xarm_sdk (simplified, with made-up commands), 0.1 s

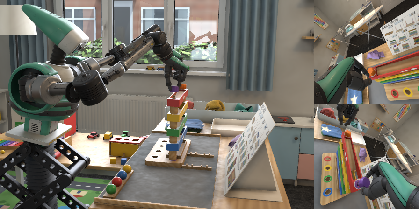R 579 -51 337, 0 0 -100, 71 70 0, 13, tips 14 26 124, 15 64 125, 7 45 63, -10 43 56, -22 42 51. L 548 219 361, 0 -1 -100, -97 -23 0, 0, tips 15 -36 125, 16 -58 126, 6 -44 74, -10 -41 66, -21 -39 60. Base. Camera 731 -1541 549, -14 97 -19, 99 15 1
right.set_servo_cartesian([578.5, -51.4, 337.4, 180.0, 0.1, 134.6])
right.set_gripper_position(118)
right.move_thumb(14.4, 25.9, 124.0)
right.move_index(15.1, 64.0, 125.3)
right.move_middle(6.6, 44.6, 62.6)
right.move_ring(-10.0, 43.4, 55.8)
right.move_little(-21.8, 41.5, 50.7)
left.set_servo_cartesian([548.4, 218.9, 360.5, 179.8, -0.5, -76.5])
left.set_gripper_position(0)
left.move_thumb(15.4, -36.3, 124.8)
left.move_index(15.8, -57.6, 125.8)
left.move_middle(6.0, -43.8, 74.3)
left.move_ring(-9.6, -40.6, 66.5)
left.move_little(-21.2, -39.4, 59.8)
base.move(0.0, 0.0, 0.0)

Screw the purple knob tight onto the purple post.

right.set_servo_cartesian([579.7, -48.4, 331.5, 180.0, 0.1, 134.5])
right.set_gripper_position(3)
right.move_thumb(14.8, 34.0, 122.6)
right.move_index(15.9, 56.6, 123.3)
right.move_middle(6.6, 44.6, 62.5)
right.move_ring(-10.0, 43.5, 55.8)
right.move_little(-21.6, 41.5, 50.7)
left.set_servo_cartesian([578.7, 230.4, 353.1, 180.1, 0.5, -74.7])
left.set_gripper_position(1)
left.move_thumb(15.4, -36.4, 124.7)
left.move_index(15.7, -57.4, 125.8)
left.move_middle(5.7, -43.8, 73.6)
left.move_little(-21.1, -39.4, 59.7)
base.move(0.1, 0.2, 0.0)
